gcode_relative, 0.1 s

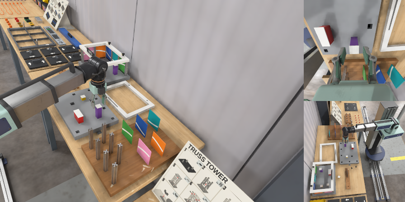R 99 -703 97, 0 0 -100, -20 -98 0, 49. Base. Camera -575 -186 805, 44 -66 -61, -75 -64 15

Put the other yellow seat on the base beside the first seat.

G91 G1 X15.5 Y-7.1 Z6.1 A0.1 B-0.2 C-0.9 S45.9
